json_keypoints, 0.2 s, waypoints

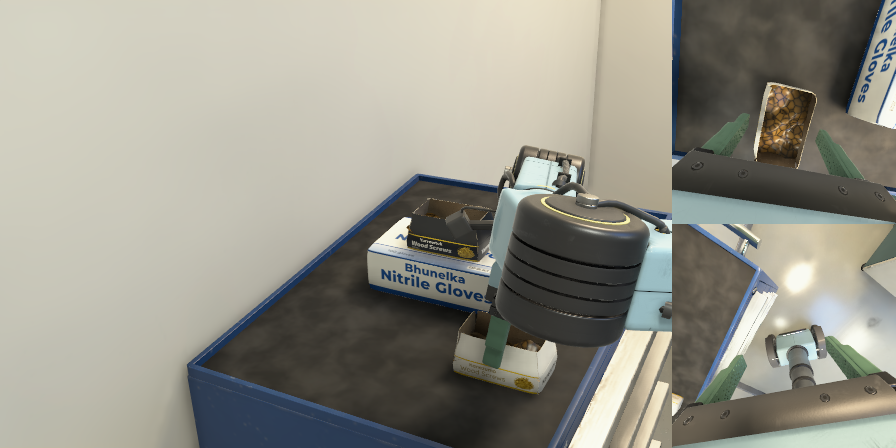R 454 15 155, 0 0 -100, 0 -100 0, 110. L 299 456 51, 13 12 -98, 70 -71 0, 93. Camera -482 836 622, 88 -20 -43, -25 -97 -6
{"right": {"points": [454.4, 14.9, 275.3, 454.5, 79.9, 155.3, 454.4, -50.1, 155.3]}, "left": {"points": [283.7, 441.2, 168.7, 338.5, 415.9, 50.6, 259.1, 496.0, 50.5]}}

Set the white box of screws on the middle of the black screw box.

{"right": {"points": [454.3, 14.8, 275.3, 454.4, 79.9, 155.3, 454.3, -50.1, 155.3]}, "left": {"points": [285.8, 443.6, 152.5, 340.5, 418.7, 34.5, 261.6, 498.1, 34.3]}}
